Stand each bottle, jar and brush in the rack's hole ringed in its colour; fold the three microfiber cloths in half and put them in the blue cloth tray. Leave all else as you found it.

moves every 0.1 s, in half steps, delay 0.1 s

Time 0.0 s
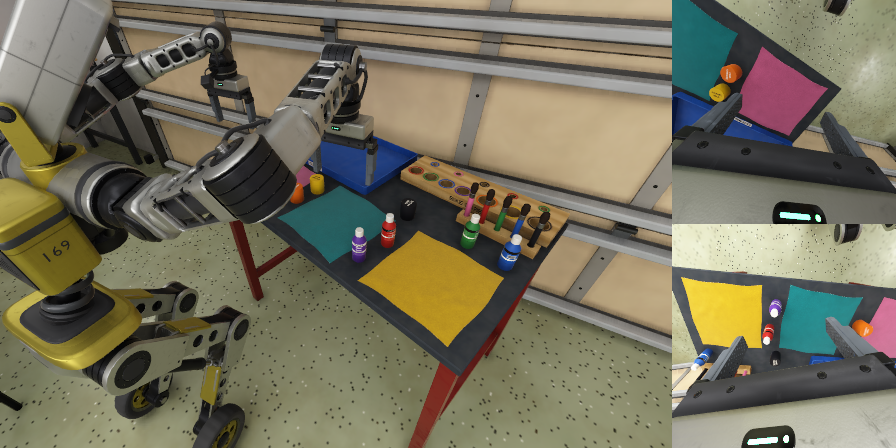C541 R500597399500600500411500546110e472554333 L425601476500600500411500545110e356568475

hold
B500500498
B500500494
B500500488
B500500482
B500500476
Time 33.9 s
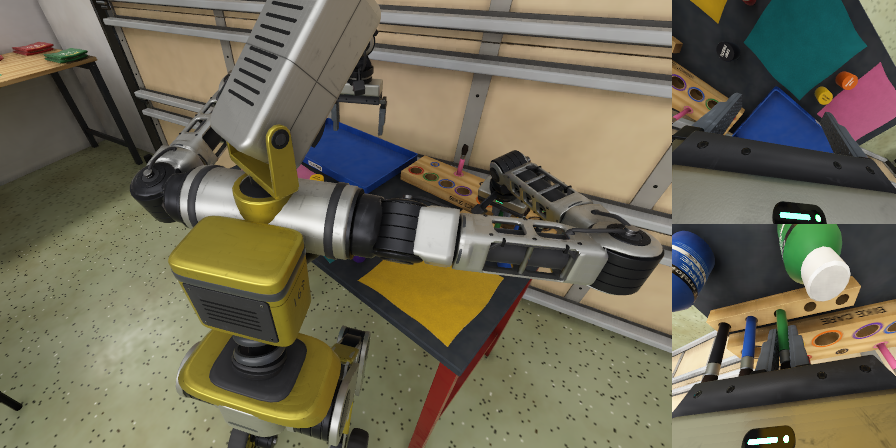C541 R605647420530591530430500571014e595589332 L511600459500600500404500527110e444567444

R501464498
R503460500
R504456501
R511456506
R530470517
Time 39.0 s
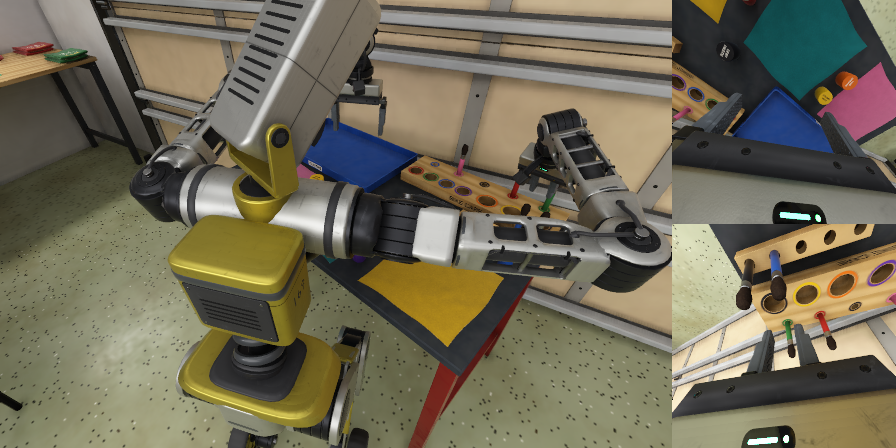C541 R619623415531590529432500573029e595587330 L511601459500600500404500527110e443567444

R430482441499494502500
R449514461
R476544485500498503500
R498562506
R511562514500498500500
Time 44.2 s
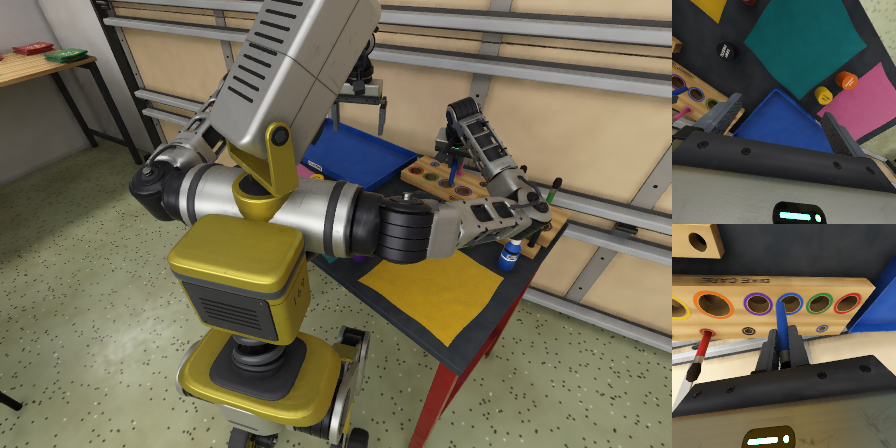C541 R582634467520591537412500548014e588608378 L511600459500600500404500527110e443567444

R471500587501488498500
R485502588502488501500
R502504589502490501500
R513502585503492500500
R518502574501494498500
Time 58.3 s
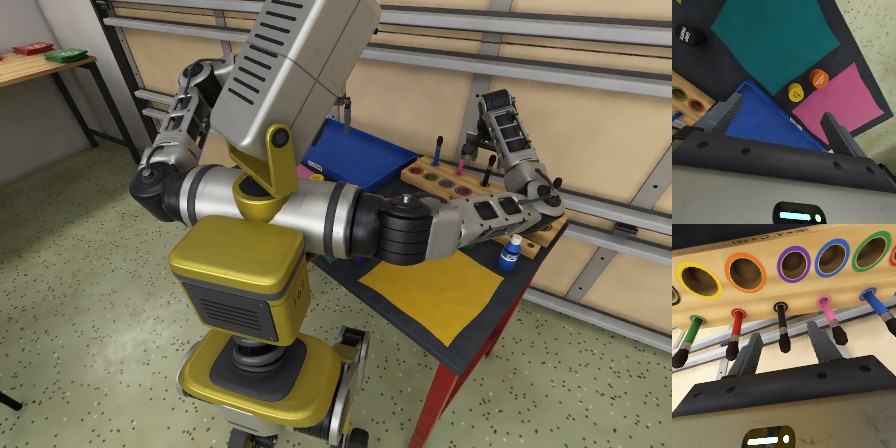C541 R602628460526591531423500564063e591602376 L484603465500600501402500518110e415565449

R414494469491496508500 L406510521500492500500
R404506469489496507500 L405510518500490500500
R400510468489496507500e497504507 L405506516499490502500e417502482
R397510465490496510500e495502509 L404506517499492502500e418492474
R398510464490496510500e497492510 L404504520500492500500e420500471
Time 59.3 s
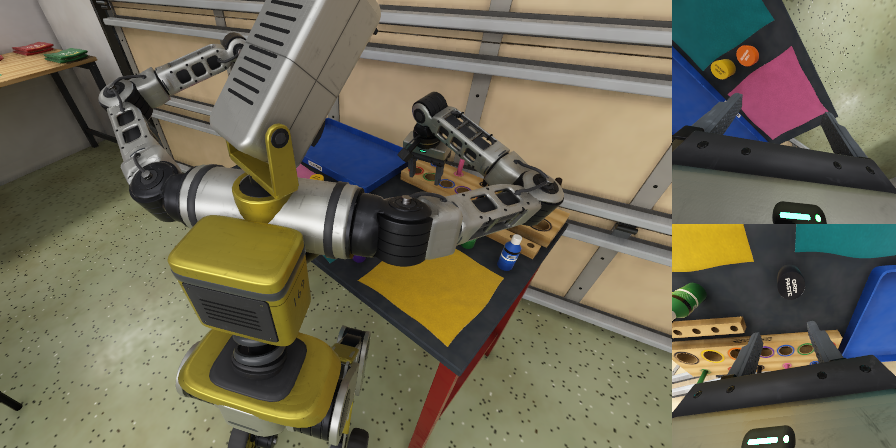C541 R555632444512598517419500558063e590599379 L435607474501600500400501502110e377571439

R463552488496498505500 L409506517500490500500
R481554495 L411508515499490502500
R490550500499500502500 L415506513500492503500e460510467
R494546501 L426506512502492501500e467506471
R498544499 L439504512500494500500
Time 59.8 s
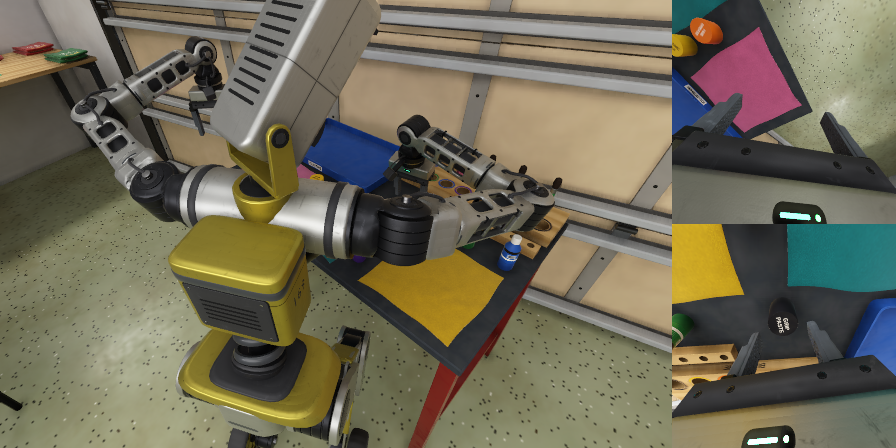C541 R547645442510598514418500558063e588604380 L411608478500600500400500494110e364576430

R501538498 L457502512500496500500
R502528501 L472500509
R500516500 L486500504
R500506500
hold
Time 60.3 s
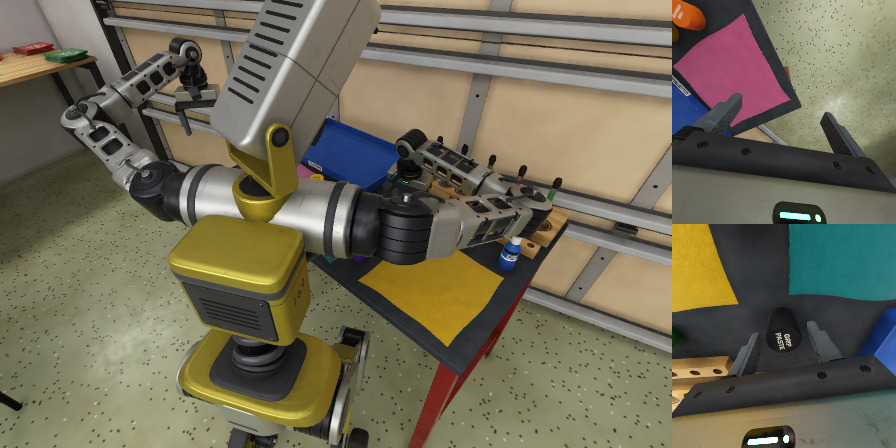C541 R547653441510598514418500557063e588607379 L403609480501600500400501491110e360577426

hold
R500498500500500500494
hold
L500500500500498500500
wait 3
R500500500500500500494
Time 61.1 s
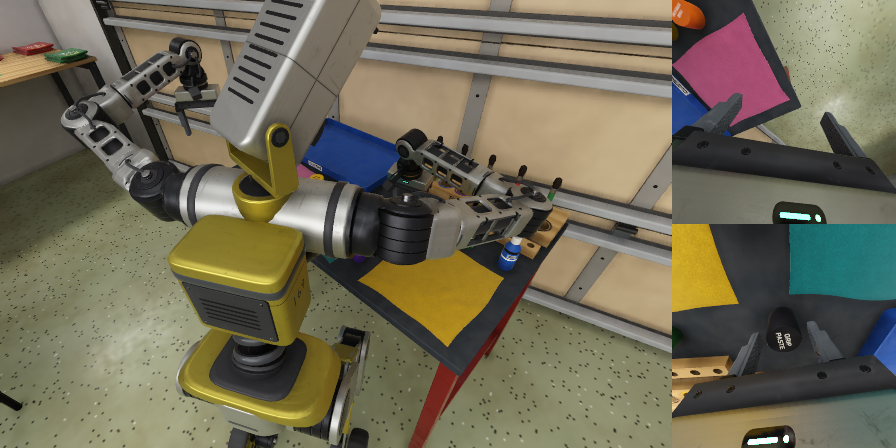C541 R547652441510598514418500557057e588607379 L403609480501600500400501490110e360577426

hold
R500500500500500500494
hold
R500502500500500500494
hold
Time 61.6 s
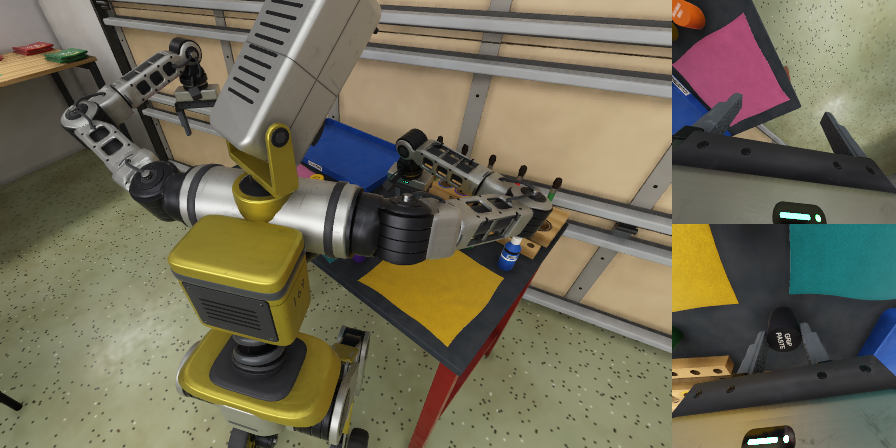C541 R547652441510598514418500557045e588607379 L403609480501600500400501490110e360577426

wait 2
R500488500500500500504
R502474501
R500456503
R506446502
R525444505500502500500
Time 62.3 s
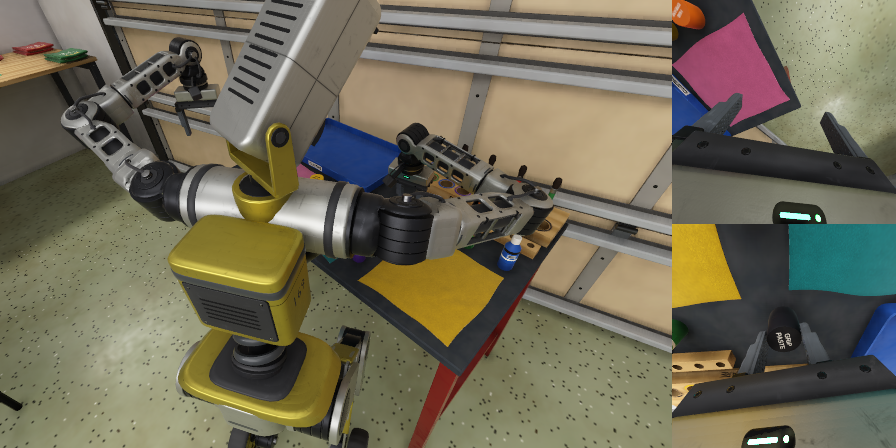C541 R547647442510598514418500557044e588605380 L403609480501600500400501490110e360577426

R549452509500506500500
R574470516500510500500
R592486520500510500500
R599498521500510500500
R602500521501512498500
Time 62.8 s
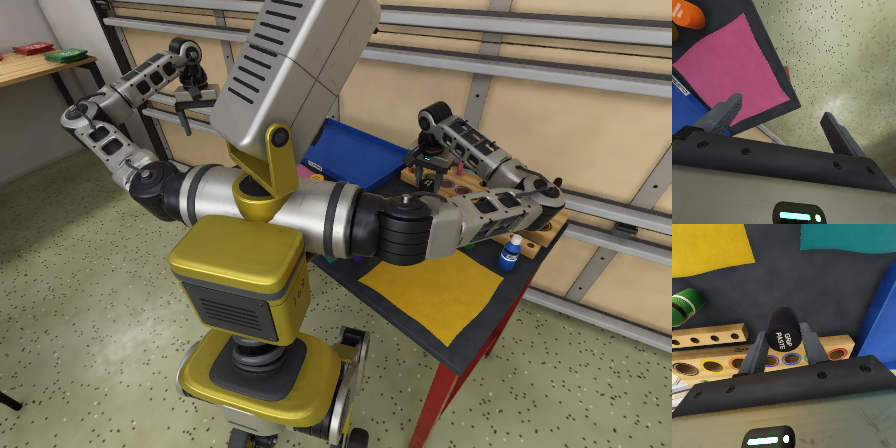C541 R562637445510599513422500562044e591600376 L403609480501600500400501490110e360577426

R602502513500512497500
R599500505501510498500
R596500493501510498500
R593500480500508500500
R588500468500508500500
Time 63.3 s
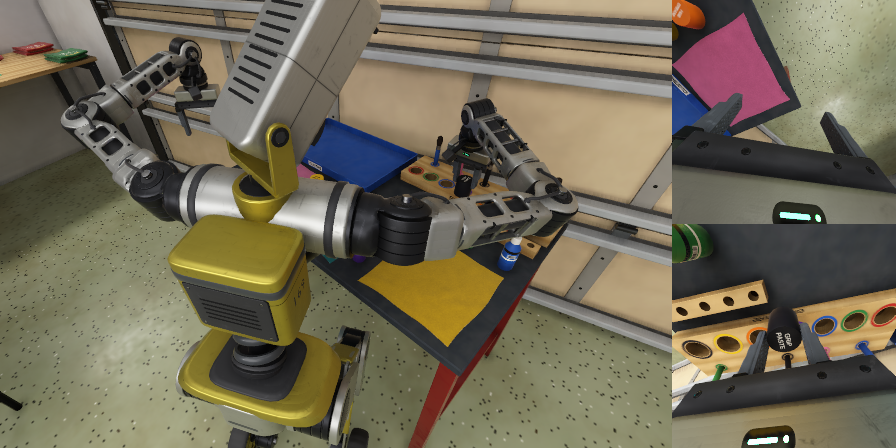C541 R589637447512598513428500570044e593599371 L403609480501600500400501490110e360577426

R582498459500506500500
R576498451501506498500e513484452
R571498447
R574498447498504499500
R576498448498504499500
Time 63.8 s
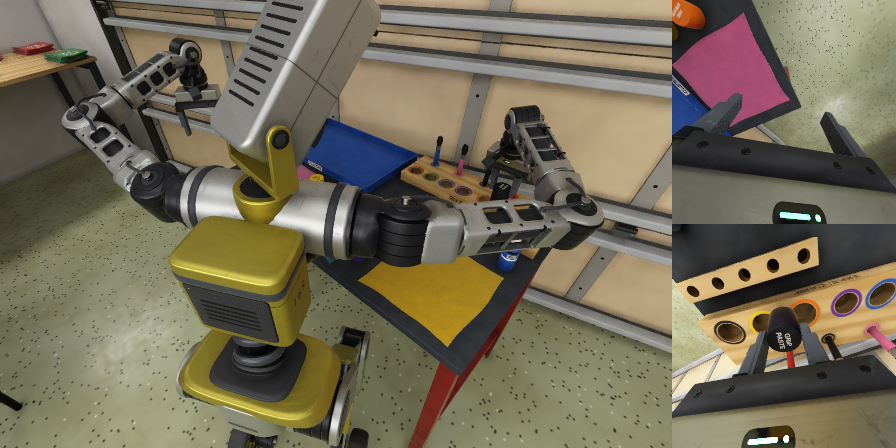C541 R613637435513598512432500573044e596596357 L403609480501600500400501490110e360578427

R574502450500506500500
R570504451
R558510460500504500500
R544516468
R525520482
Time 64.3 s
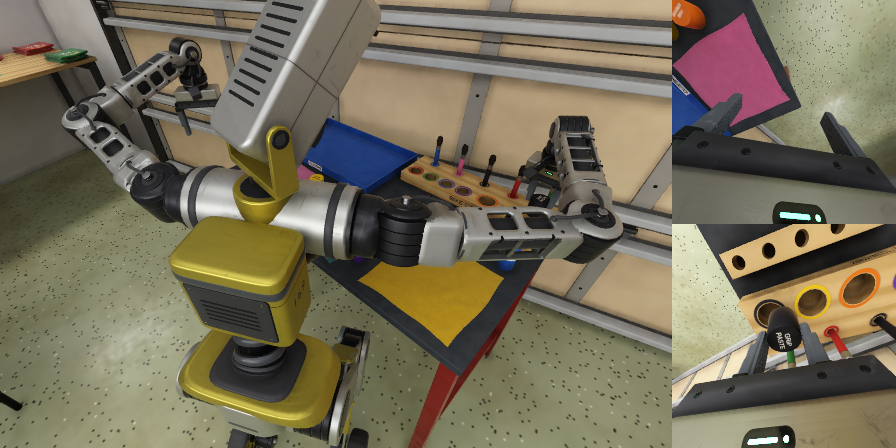C541 R630638423513598512435500576044e597595351 L403609480501600500400501490110e360578427

R511520493
R501512498
hold
hold
R500500500
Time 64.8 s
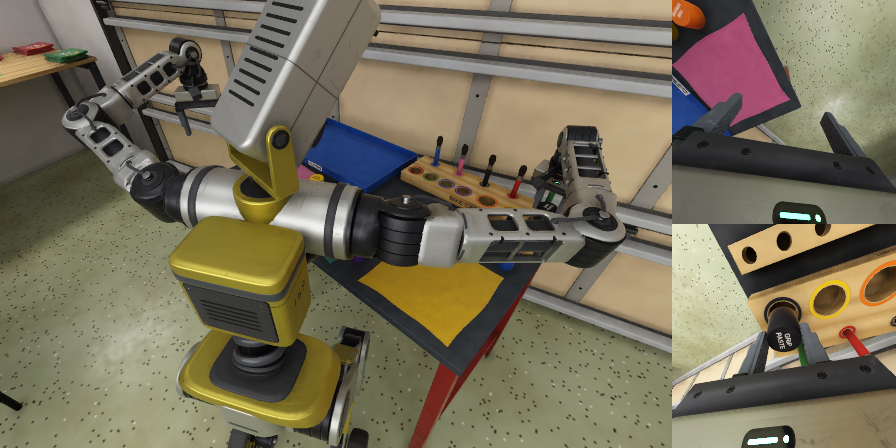C541 R633642421513598511435500576044e597595349 L403609480501600500400501490110e360578427

hold
R497502500
R494504498
hold
R498504499
R500512500
R500520500
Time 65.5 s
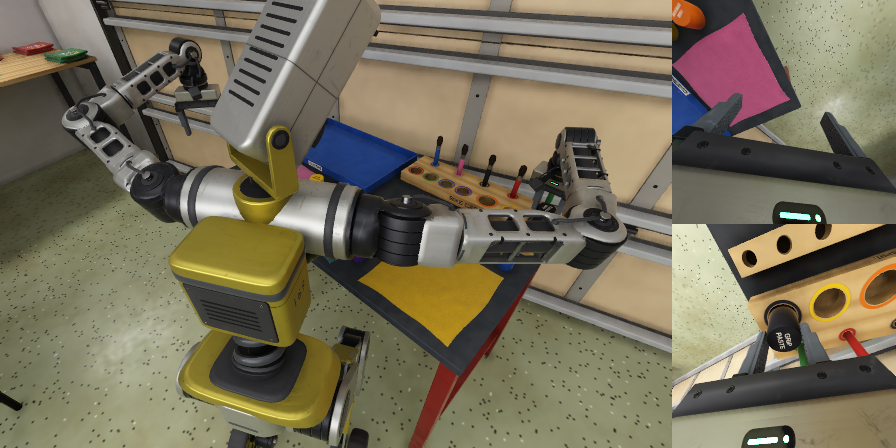C541 R633643420513598511435500576044e597595348 L403609480501600500400501490110e360578427

R500524500
R499526502
R499524502
R498522499
hold
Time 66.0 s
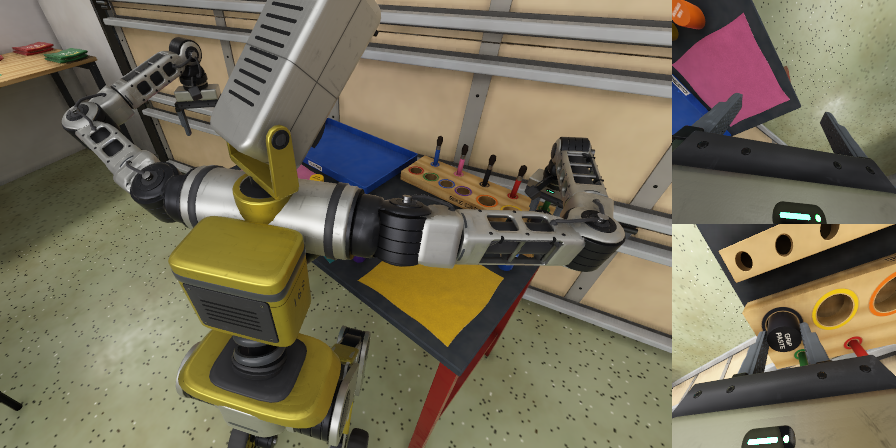C541 R633650421513598511435500576044e597597348 L403609480501600500400501490110e360578427

R500504500
hold
hold
R500506500500500500516
hold
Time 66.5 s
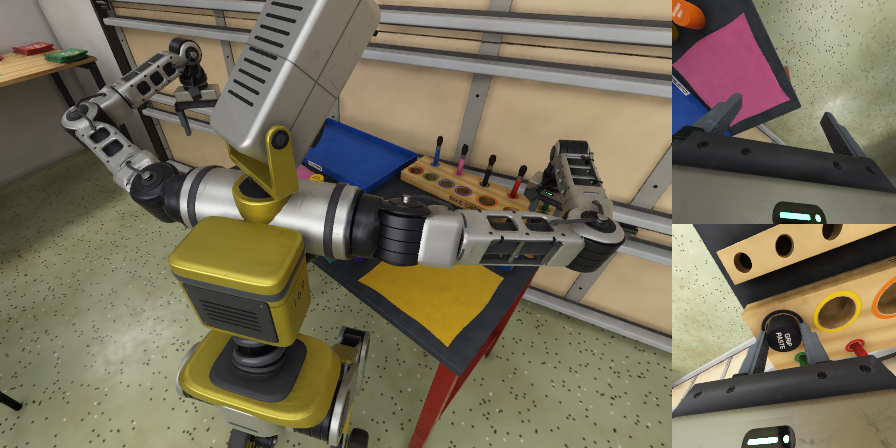C541 R633651421513598511435500576060e597597348 L403609480501600500400501490110e360578427

R500502500
hold
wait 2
R500486500500500500503
R500472500
R498454499
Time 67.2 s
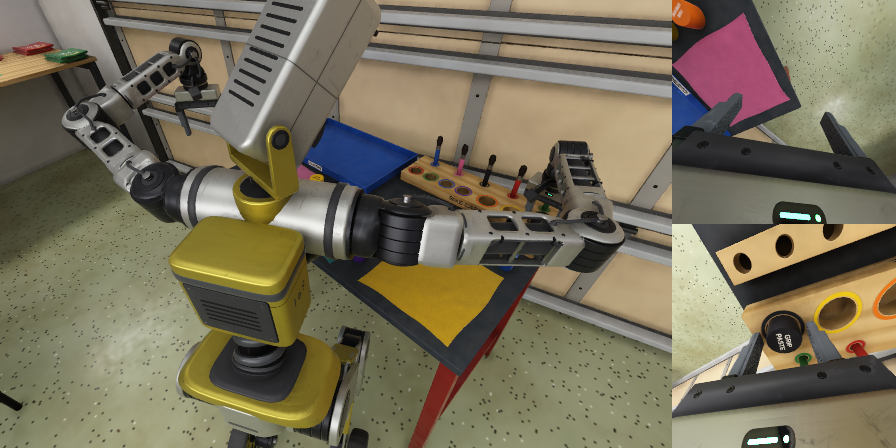C541 R633650421513598511435500576063e597597348 L403609480501600500400501490110e360578427

R494442501
R480436509500498500500
R462440518500496500500
R436456528500494500500e501488514
R418474534500492500500
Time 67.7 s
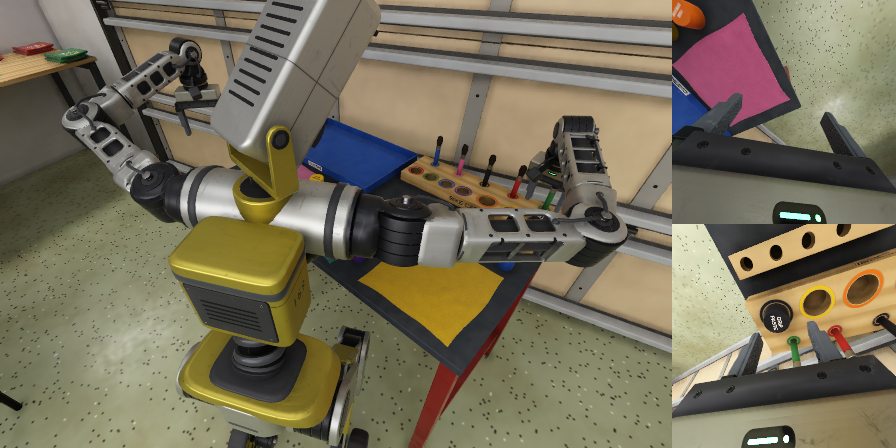C541 R628635422513598512434500575063e597594349 L403609480501600500400501490110e360578427

R410486538500490500500
R409492539499488502500
R409492539499488502500
R406490540500490500500
R406488537500490500500
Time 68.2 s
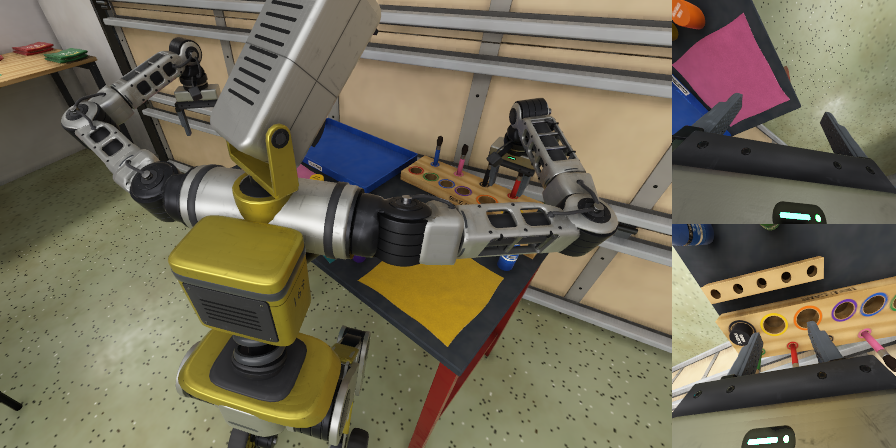C541 R605631432512598512428500569063e596595355 L403609480500600500400501490110e360577427

R406490537500490500500
R407492535499490502500e488500552
R407494538499490502500
R406498540502490501500
R404500538502490501500
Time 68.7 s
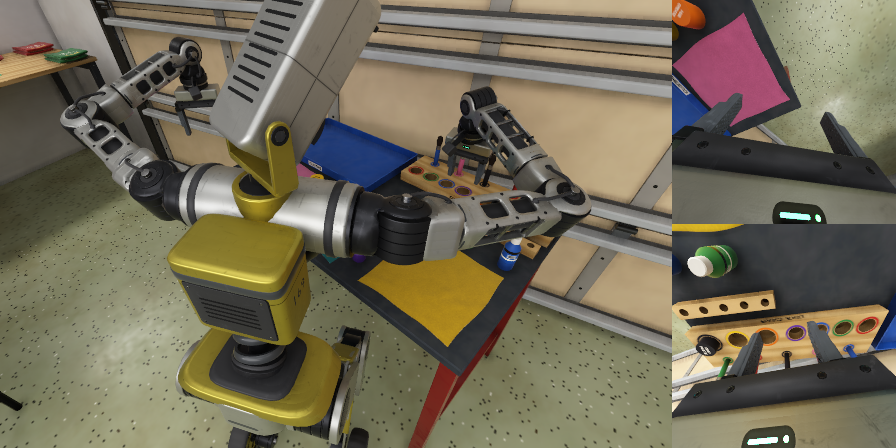C541 R579628442511598513422501562063e594596369 L403609480501600500400501490110e360577426

R404502536500490500500
R405504534500490500500e470500566
R404506536500492500500e468486562
R404504536500492500500e462486562
R403504534502490501500e457492563
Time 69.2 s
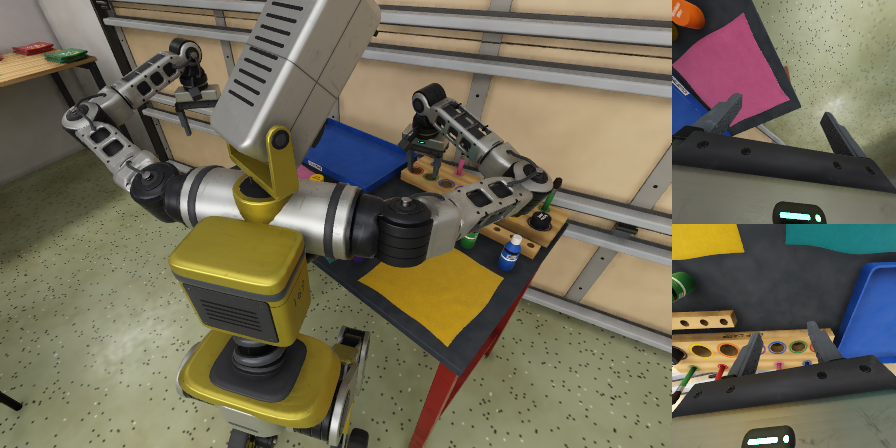C541 R554629452510598514417501555063e586596386 L403609480501600500400501490110e360577427

R404510530499490502500e454498560
R404506533499492502500e448482561
R404504538502492501500e445480558
R403506537502492501500e439490556
R402508532500490500500 Le500498500
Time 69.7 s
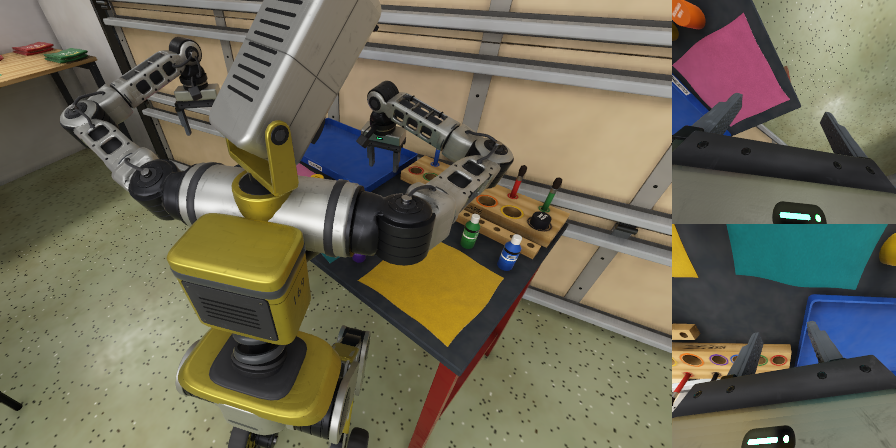C541 R527630461508598515412500548063e572592403 L403609480501600500400501490110e360577426

R402504532500490500500
R404506533502492501500
R404508533502492501500
R405504531502490501500
R408508531500490500500
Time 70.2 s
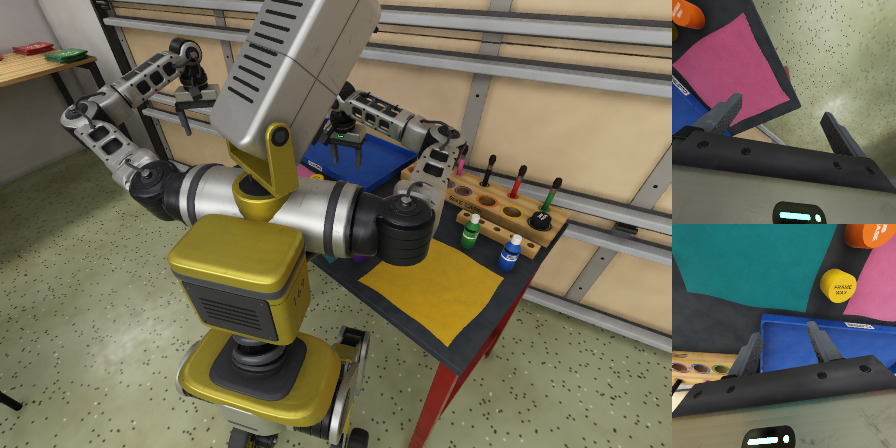C541 R501632470507599515409500541063e552591416 L403609480500600500400500490110e360577426

R414516530500492500500
R431530524502494501500
R451544517503496500500
R472552509
R486550504500498500500
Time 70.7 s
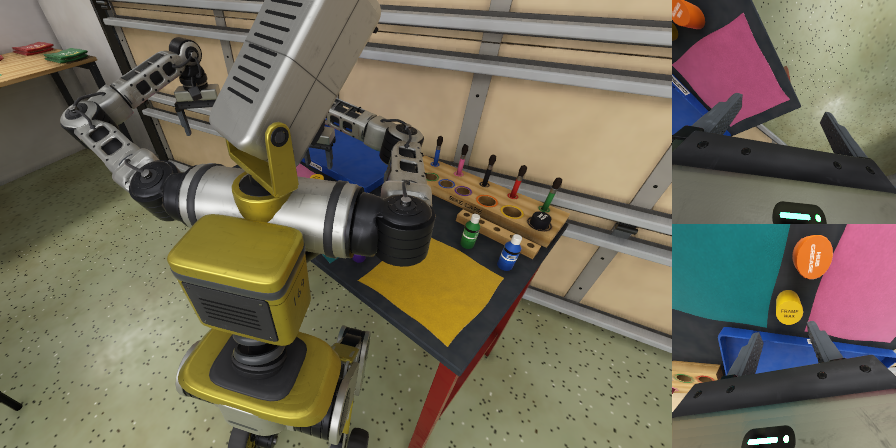C541 R481638477506599516406500535063e532593422 L403609480500600500400500490110e360577426

R496546502
R502544501
R503538500
R501528498
R500516500
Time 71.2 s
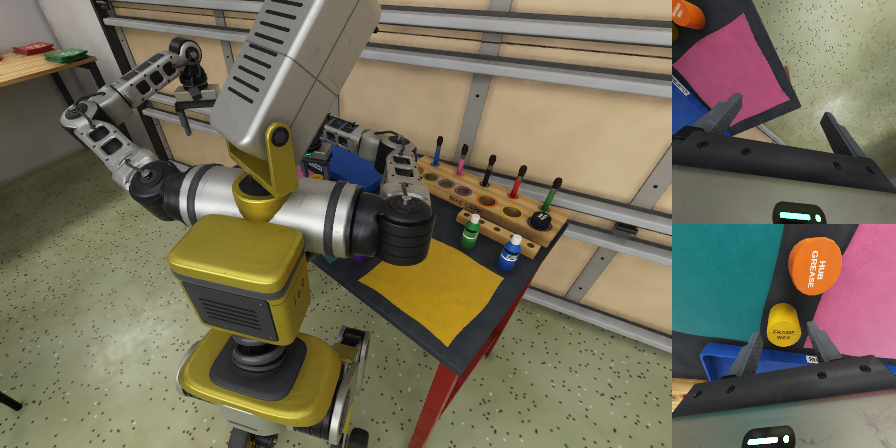C541 R479651477506599516406500534063e530600421 L403609480501600500400501490110e360577426

R500506500
hold
hold
R500500500500500500494
hold
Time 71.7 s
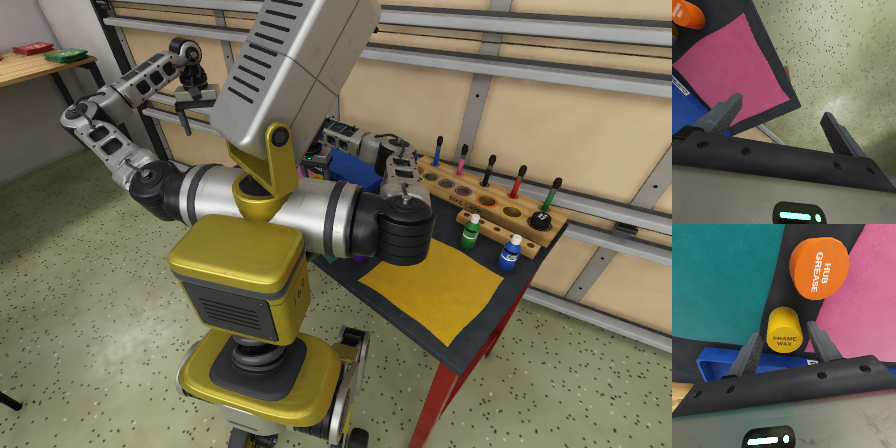C541 R479653477506599516406500534063e530601421 L403609480501600500400501490110e360577426

R500500500500500500494
hold
R500498500500500500494
hold
R500500500502500501494
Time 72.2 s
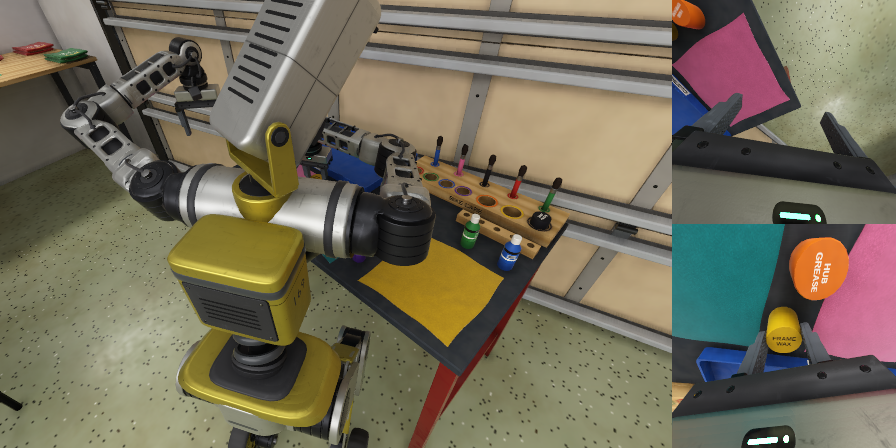C541 R479653477506599516406500534046e530601421 L403609480501600500400501490110e360577426

R500500500
R500500500500500500500
hold
hold
R500484500
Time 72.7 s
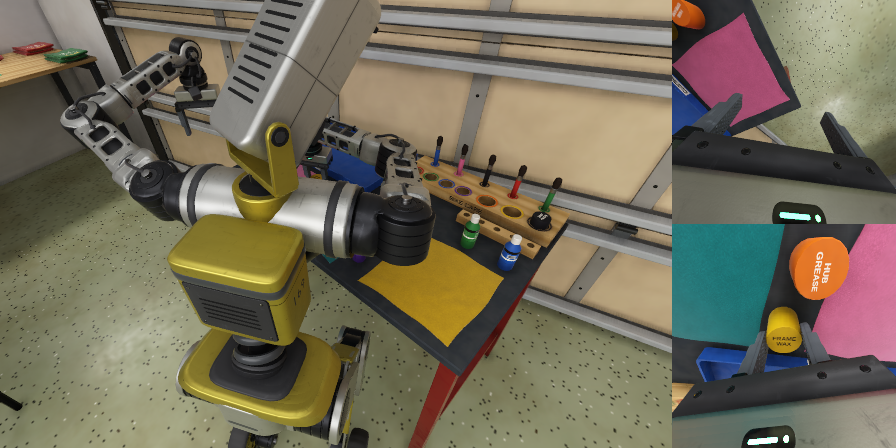C541 R479653477506598516406500534045e531601421 L403609480501600500400501490110e360577426

R500468500
R501452498e505470504
R505444497e507466503
R525442492500502500500e523470500
R548448488500504500500e546478494
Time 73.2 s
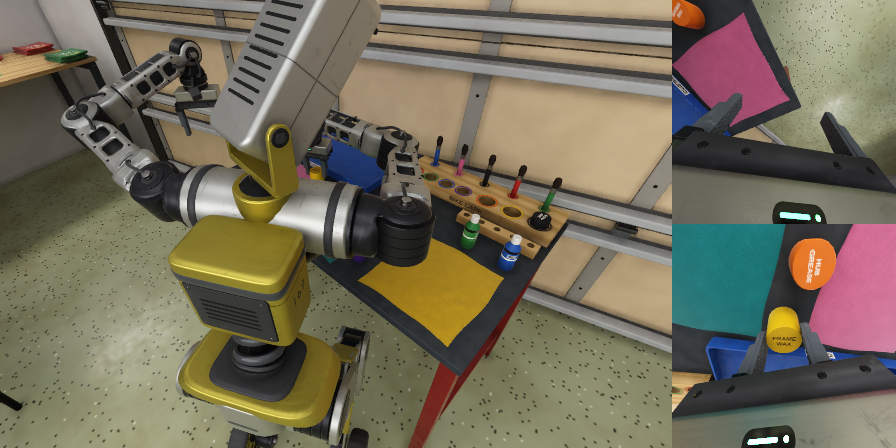C541 R480644477506598517406500534045e532596422 L403609480501600500400501490110e360577426

R576468479500506500500e575490484
R595488474498508499500e587502475
R604498473497510500500e590506468
R603502475499510502500e587506462
R603500478500510500500
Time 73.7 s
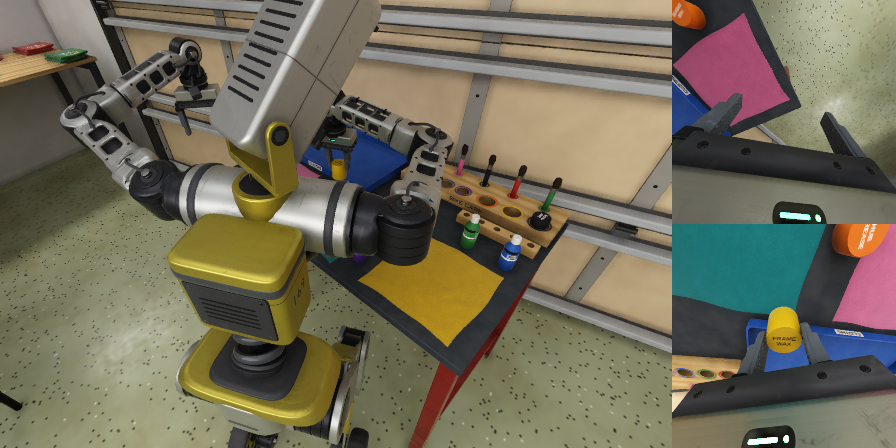C541 R500636471507598516408500540045e551593417 L403609480501600500400501490110e360577426

R603496478498508499500
R601500477498508499500
R600502475500508500500
R601502474500510500500
R602500472500510500500e558498441
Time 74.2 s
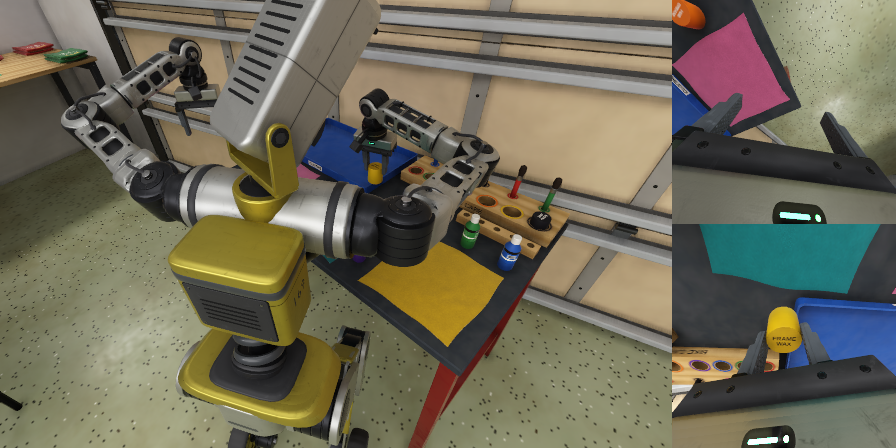C541 R528636465508598516412500547045e571595404 L403609480501600500400501490110e360577426

R604500473498508499500e555492439
R605500472498508499500
R605500472498510499500
R601496471500510500500
R600500473500508500500
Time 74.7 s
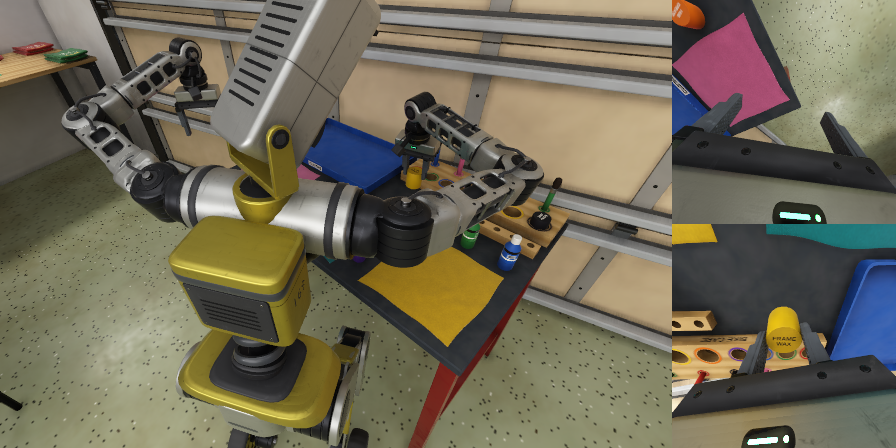C541 R556636458509599514416500554045e585595388 L403609480501600500400501490110e360577427

R600502473500508500500
R599502470501510498500
R596498467501510498500e521492445
R596498464500508500500e518490450
R593502465500508500500e515492453
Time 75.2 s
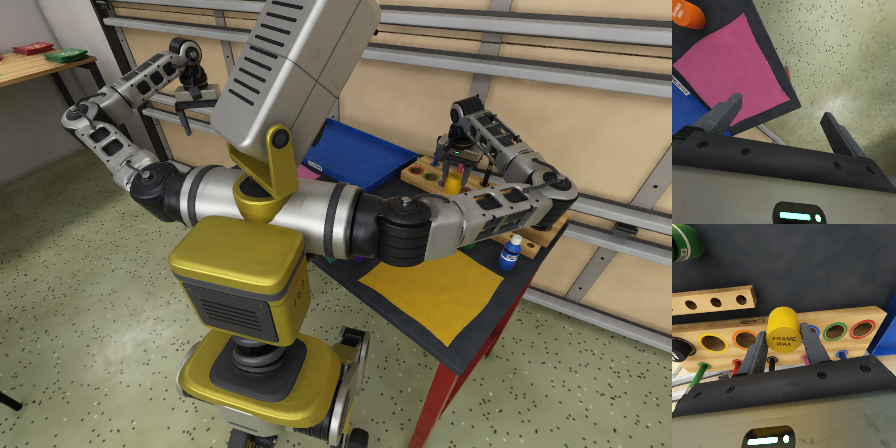C541 R583636450511598514421500561045e593594373 L403609480501600500400501490110e360577426

R594506463498510499500
R594504463498510499500
R593504462500508500500
R589506464501508498500
R572510471501508498500
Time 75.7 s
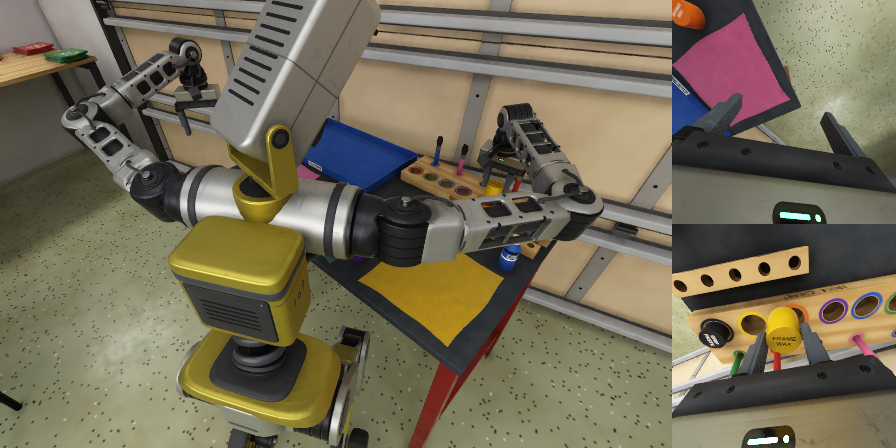C541 R608638440511599513426500567045e596593362 L403609480501600500400501490110e360577427

R554516477500506500500
R531522487
R512522494
R501514498
hold
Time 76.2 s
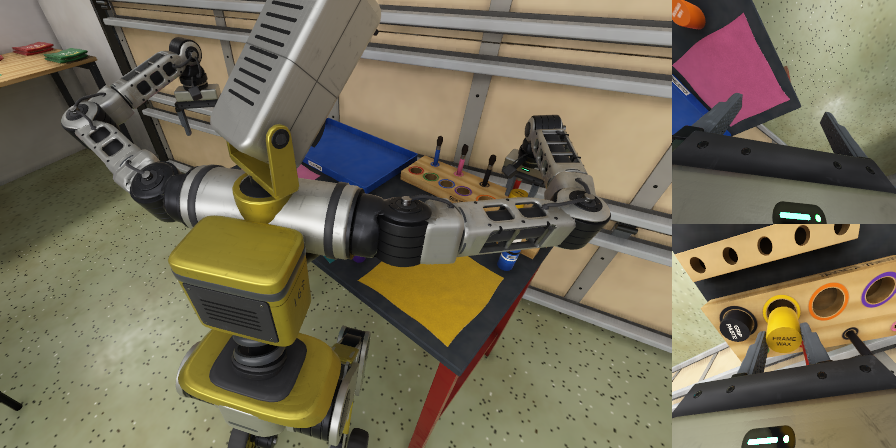C541 R621642435512599512429500570045e596594358 L403609480501600500400501490110e360577427

hold
R496500499
R493502497
R495504496
R498506499
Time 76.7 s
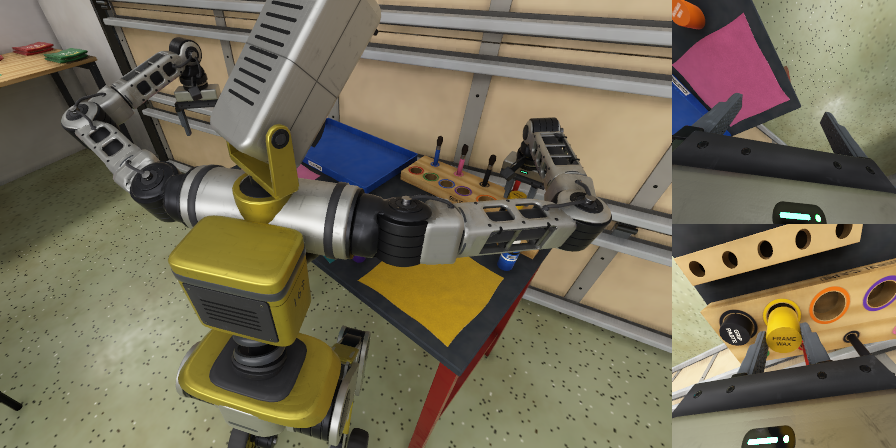C541 R620643434512598512429500570045e596594357 L403609480501600500400501490110e360577427

R500512500
R500520500
R500524500
R500524500
R500522500
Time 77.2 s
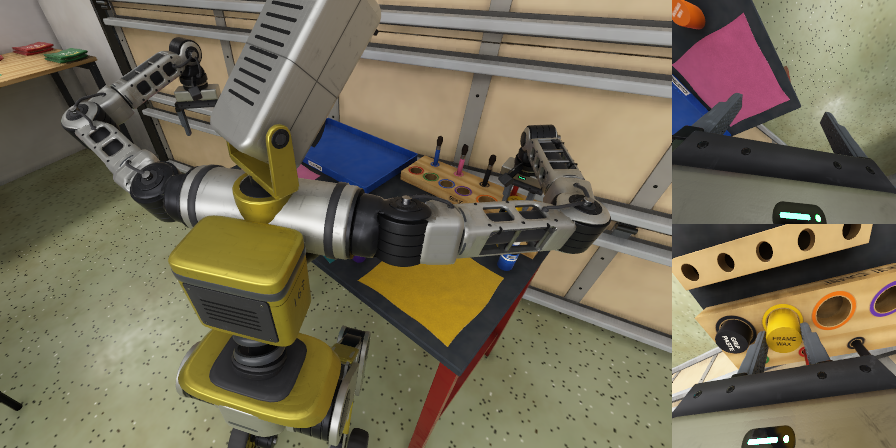C541 R620648434512598512429500570045e596595357 L403609480501600500400501490110e360577427

R500520500
R500512500
hold
hold
R498504499500502500514
R498504499500502500513
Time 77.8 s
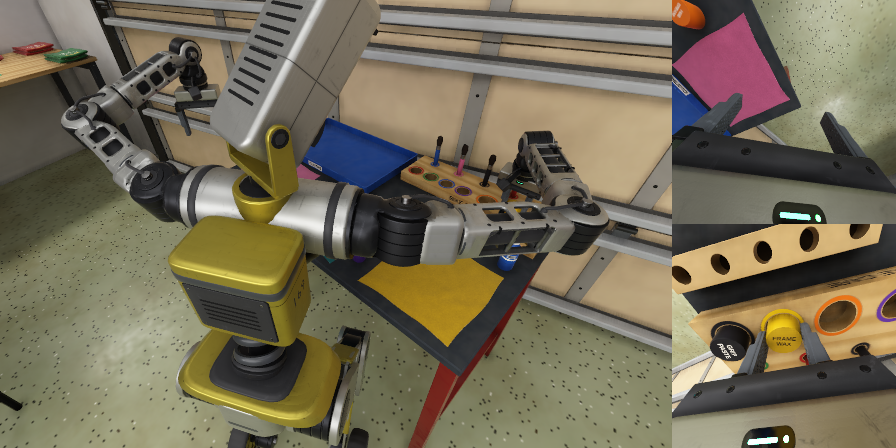C541 R620651434512598513429500570045e596596357 L403609480501600500400501490110e360577427

R500502500500500500500
hold
R500500500
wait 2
R500486500500500500505
R500470500
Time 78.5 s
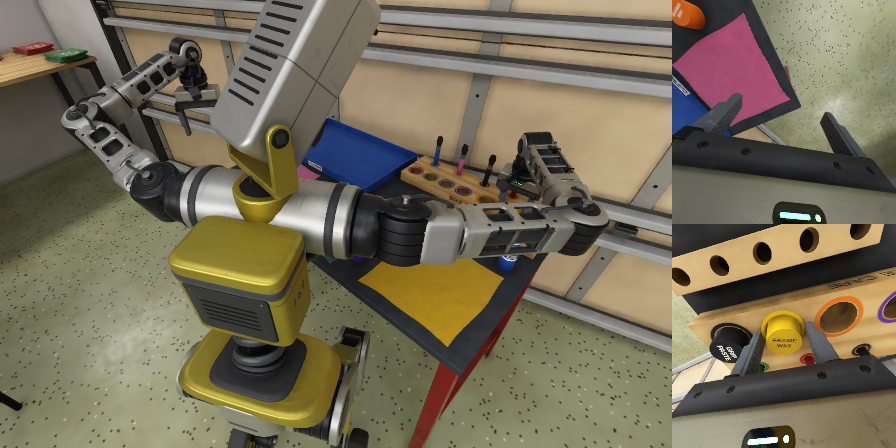C541 R620651434512598512429500571058e596596357 L403609480501600500400501490110e360577427

R498450499500500500497
R494438501e502478501
R477436507500498500500
R453440513500496500500
R427458523500494500500
